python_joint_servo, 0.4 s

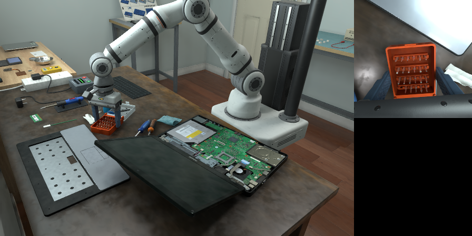R joints 15 37 86 0 56 -52, 643 -151 22, 0 0 -100, 60 -80 0, 80. Torso joints 305. Base. Camera 945 730 546, -50 -71 -49, -82 57 2
arm.servo_j([0.253, 0.652, 1.508, -0.003, 0.977, -0.901])
arm.gripper.move(0.080)
torso.move(0.305)
base.move(0.000, 0.000, 0.000)

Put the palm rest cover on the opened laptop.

arm.servo_j([0.249, 0.646, 1.517, -0.004, 0.975, -0.857])
arm.gripper.move(0.076)
